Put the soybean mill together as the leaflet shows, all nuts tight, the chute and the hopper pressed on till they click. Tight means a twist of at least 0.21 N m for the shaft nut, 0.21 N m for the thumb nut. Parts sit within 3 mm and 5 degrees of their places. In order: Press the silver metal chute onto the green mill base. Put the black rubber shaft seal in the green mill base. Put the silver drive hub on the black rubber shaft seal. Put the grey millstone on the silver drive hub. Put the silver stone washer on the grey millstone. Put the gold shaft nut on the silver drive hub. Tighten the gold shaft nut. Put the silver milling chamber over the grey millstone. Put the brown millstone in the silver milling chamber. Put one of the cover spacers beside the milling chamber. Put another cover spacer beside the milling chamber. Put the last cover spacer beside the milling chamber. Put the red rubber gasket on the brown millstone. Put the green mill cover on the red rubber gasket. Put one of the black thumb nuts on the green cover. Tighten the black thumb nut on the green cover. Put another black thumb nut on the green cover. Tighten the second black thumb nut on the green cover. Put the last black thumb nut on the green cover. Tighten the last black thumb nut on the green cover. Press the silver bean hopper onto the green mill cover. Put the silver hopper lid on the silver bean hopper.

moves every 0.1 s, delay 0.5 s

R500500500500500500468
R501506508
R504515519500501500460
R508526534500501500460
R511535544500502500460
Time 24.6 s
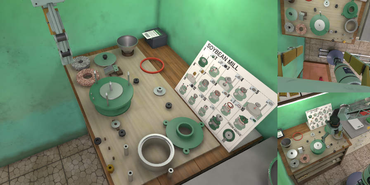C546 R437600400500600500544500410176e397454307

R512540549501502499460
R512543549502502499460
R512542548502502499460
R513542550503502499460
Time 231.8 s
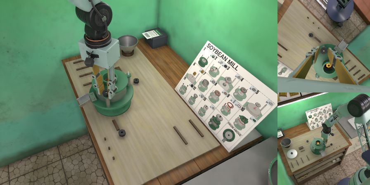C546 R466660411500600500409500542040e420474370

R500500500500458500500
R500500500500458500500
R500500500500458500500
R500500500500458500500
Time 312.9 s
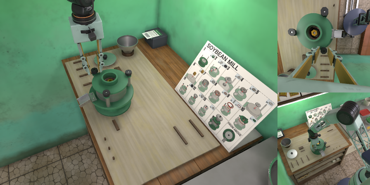C546 R448659447500600500408500460040e408479389

R500500500500458500500
R500500500500459500500
R500500500500460500500
R500500500500460500500
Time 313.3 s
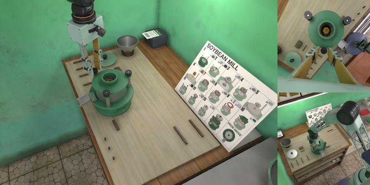C546 R448659447500600500449500414040e408479389

R500500500500459500500
R500500500499459500500
R500500500499460500500
R500500500500460500500
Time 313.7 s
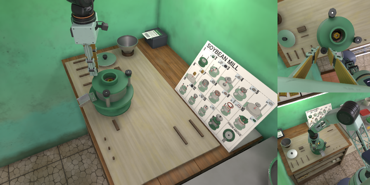C546 R448659447500600500508500400040e408479389

R500500500500459500500
R500500500500459500500
R500500500500460500500
R501500500500459500500
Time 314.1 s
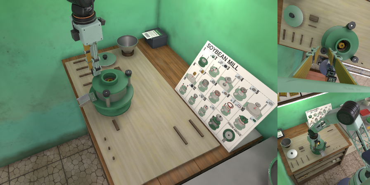C546 R448659446500600500563500422040e408479389

R500500500500458500500
R500500500500458500500
R500500500500459500500
R500500500500459500500
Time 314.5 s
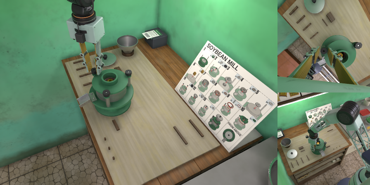C546 R448659446500600500596500472040e408479389

R500501500500459500500
R500500500500460500500
R500500500500460500500
R500500500500459500500
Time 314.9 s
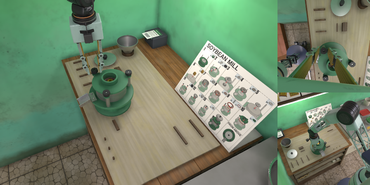C546 R448659446500600500595500532040e408479389

R500500500500458500500
R500500500500457500500
R499499500500458500500
R500500500500462500475
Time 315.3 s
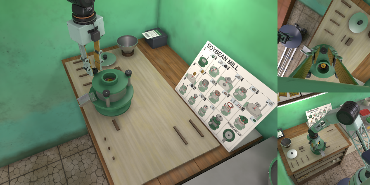C546 R448659446500600500560500580040e408479389

R500500500500476500500
R501500500500491500500
hold
hold
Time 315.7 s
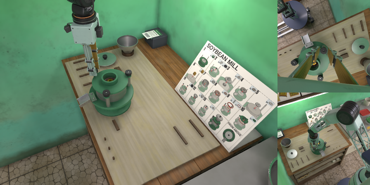C546 R448659446500600500501500600040e408479389

hold
hold
R500500500500517500500
R500500500500535500500
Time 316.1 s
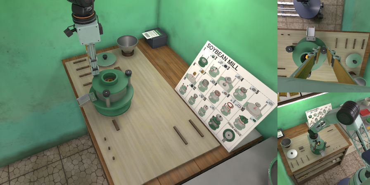C546 R448659446500600500465500594030e408479389

R500500500500543500500
R500500500500542500500
R500500500500542500500
R500500500500542500500
R500499500500541499500
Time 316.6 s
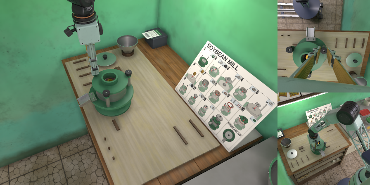C546 R448659446500600500473500596029e408479389

R500499500500540499500
R500500500501540500500
R500500500501541500500
R500500500500541500500
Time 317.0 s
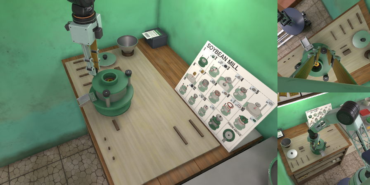C546 R448659446500600500535500594029e408479389

R500500500499541500500
R500500500500541500500
R500500500501541500500
R500500500501542500500
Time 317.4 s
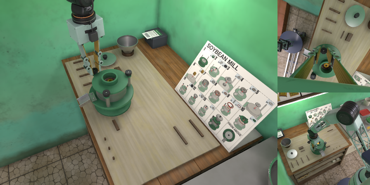C546 R448659446500600500582500557029e408479389

R500500500500542500500
R500501500500541500500
R500501500500540500500
R500501500500541500500
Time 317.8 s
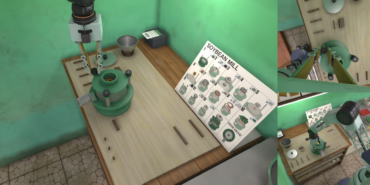C546 R448659446500600499600500500029e408479389

R500501501500541500500
R500500501500541500500
R500500500501541500500
R500500500501542500500
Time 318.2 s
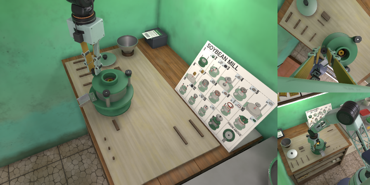C546 R448659446500600500582500442029e408479389

R500501500500542500500
R500501501500541500500
R500501501501541500500
R500501501501541500500
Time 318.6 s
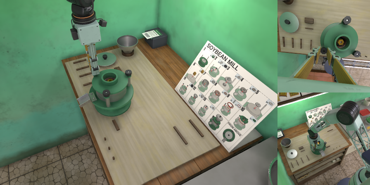C546 R448659446500600500534500406029e408479389

R500500501501542500500
R500500500500542500500
R500500500500542500500
R500500500501542500500
